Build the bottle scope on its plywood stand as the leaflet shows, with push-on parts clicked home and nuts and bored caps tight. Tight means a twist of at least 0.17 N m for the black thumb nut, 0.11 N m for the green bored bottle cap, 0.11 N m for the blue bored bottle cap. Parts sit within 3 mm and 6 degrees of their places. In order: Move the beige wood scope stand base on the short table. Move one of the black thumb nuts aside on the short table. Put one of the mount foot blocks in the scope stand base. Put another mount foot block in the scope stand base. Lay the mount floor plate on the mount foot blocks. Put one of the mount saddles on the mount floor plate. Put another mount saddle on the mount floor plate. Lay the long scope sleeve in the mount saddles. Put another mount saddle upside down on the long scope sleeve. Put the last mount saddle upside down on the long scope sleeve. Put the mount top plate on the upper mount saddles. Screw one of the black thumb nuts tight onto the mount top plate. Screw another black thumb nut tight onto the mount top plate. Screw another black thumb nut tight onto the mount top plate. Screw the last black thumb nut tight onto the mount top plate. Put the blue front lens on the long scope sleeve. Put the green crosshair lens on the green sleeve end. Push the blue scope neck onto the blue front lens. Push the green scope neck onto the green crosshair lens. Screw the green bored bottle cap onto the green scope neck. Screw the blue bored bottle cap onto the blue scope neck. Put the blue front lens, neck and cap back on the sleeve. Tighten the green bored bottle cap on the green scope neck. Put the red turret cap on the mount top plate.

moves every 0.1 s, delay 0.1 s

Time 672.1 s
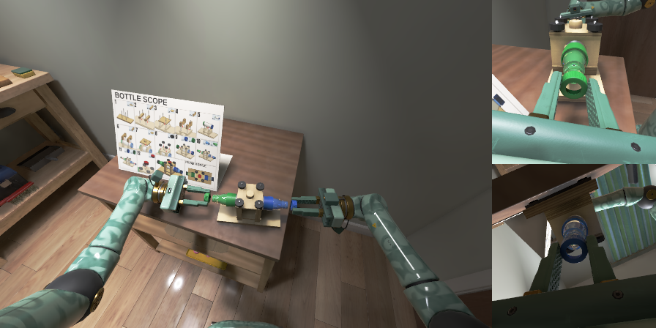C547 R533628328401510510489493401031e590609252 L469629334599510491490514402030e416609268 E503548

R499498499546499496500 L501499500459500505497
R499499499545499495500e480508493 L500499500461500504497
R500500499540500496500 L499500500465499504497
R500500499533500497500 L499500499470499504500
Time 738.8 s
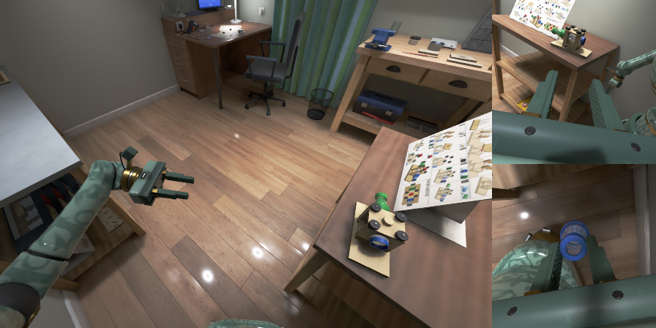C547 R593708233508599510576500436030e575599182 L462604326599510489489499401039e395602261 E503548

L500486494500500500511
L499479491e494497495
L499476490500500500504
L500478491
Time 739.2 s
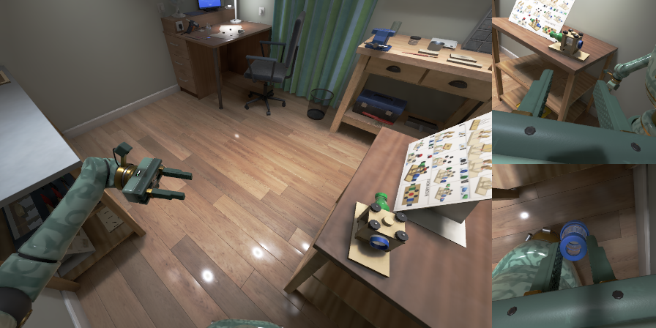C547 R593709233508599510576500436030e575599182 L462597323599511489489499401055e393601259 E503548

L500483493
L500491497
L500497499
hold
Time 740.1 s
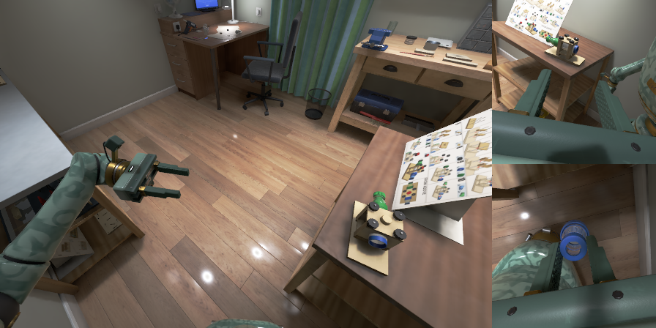C547 R592709233508599511576501436030e575599183 L462591321599511489489499401054e390599257 E503548

L499500500 B507517464
B509520455
B511524447
B513528440
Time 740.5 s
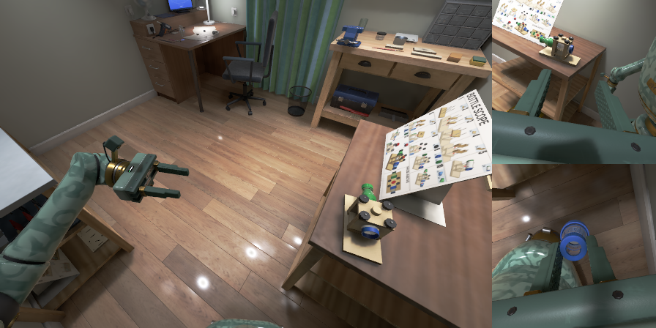C547 R593709233508599510576500436030e576599183 L462591321599511489489499401054e390599255 E503548

B515531434
B516533428
B516534425
B517535423
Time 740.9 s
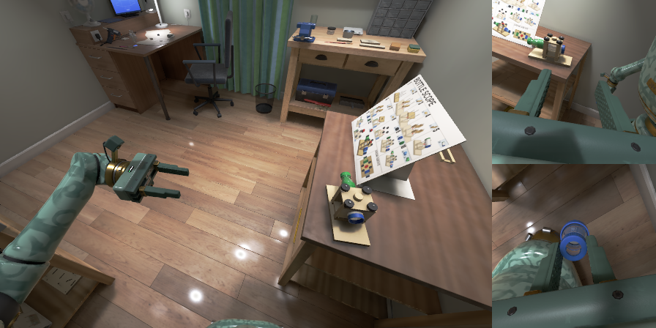C547 R593709233508599510576500436030e575599182 L462591321599511489489499401054e390599258 E503548

B518536420
B518537419
B517536421
B517535422
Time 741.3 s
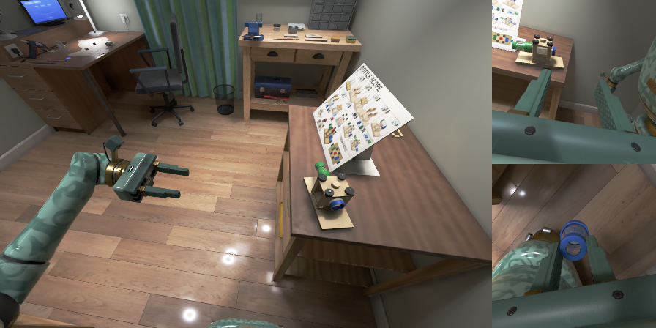C547 R593709233508599510576500436030e578599184 L462591321599511489489499401054e391599254 E503548

B516534426
B515532430
B514530435
B513527442
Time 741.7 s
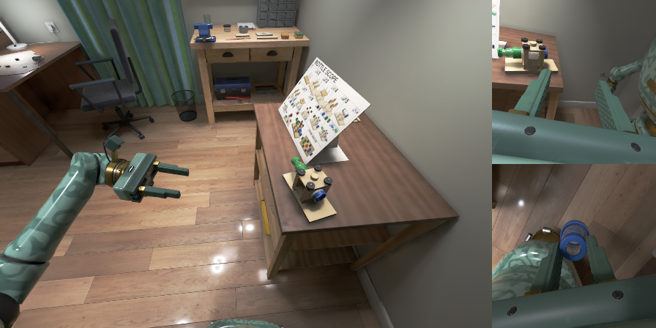C547 R593708233508599510576500436030e577599183 L462591321599510489489499401054e391599255 E503548

B511524448
B509520457
B507517465
B505512473
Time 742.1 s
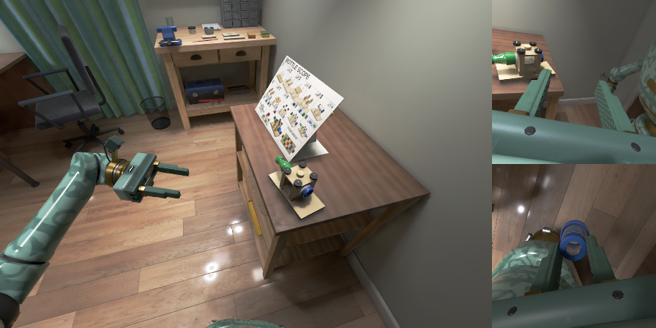C547 R593709233508599510576500436030e576599183 L462591321599511489489499401054e390599256 E503548

B504508483
B502504493
B501503494
B502508486
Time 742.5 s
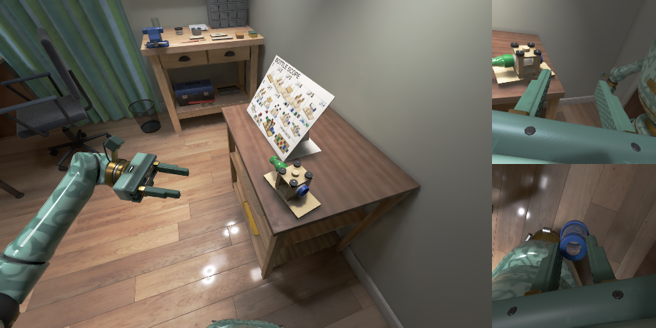C547 R593709232508599510576500436030e575599182 L462591321599511489489499401054e390599258 E503548

B504515475
B506522465
B507528456
B509533446
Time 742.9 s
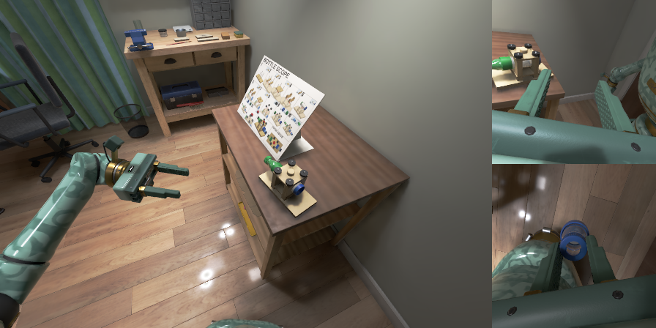C547 R592709233508599510576500436030e574599182 L462591321599511489489499401054e390599258 E503548

B511538439
B513542432
B514545427
B514547423
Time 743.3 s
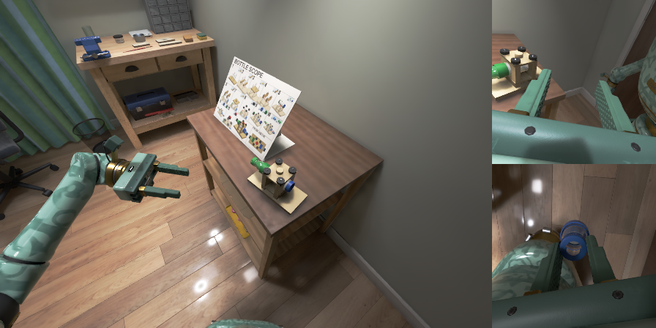C547 R593709233508599510576500436030e578599184 L462591321599511489489499401054e391599255 E503548

B515548422
B515548422
B515547423
B514545425
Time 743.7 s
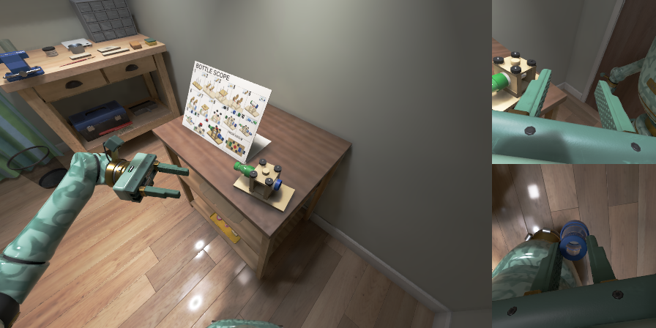C547 R593709233508599510576500436030e578599184 L462591321599511489489499401054e391599254 E503548

B513542430
B511539438
B510535445
B509529452
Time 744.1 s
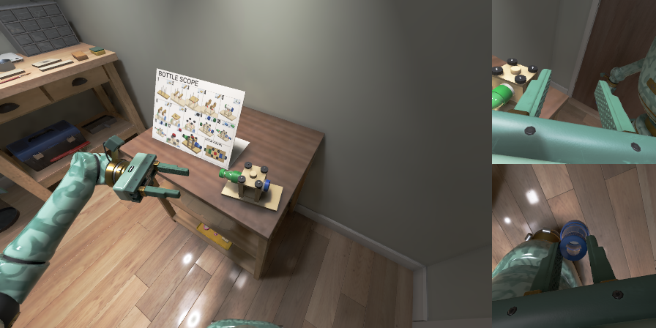C547 R593709232508599510576500436030e577599183 L462591321599511489489499401054e391599255 E503548

B507523462
B504517473
B502511483
hold
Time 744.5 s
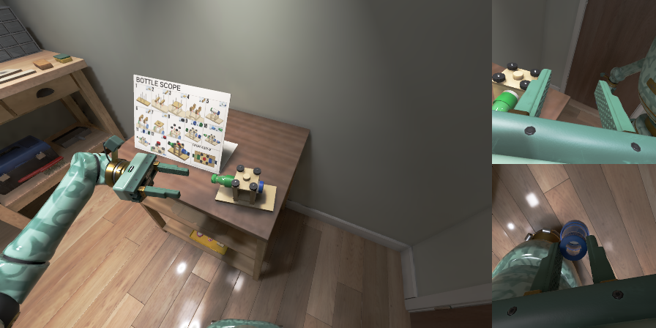C547 R593709232508599510576500436030e576599183 L462591321599510489489499401054e390599257 E503548

hold
hold
hold
hold
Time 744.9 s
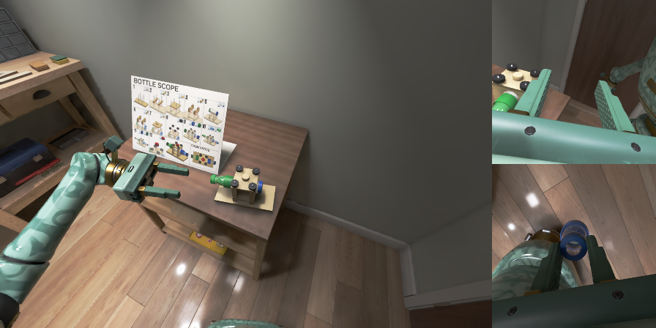C547 R593709233508599510576500436030e575599182 L462591321599511489489499401054e390599258 E503548

hold
hold
hold
B501501499
